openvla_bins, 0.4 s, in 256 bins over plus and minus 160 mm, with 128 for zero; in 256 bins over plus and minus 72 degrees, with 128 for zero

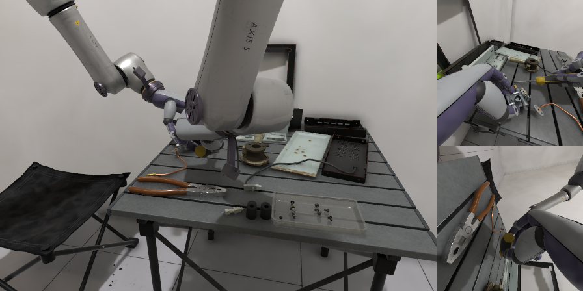R -30 4 632, 14 34 93, -93 -27 24, 16, tips 14 34 137, 24 69 139, 6 65 138, -11 28 71. L -80 -16 770, 20 95 -23, -95 13 -28, 31, tips 17 -29 136, 24 -73 137, 6 -79 137, -11 -28 70. Camera 320, -1 -91 -40

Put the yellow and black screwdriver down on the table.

127 157 133 128 128 128 4 128 128 128 128 128 128 128 128 127 128 128 128 128 128 128 128 128 128 37 129 128 128 128 128 128 128 128 128 128 128 128
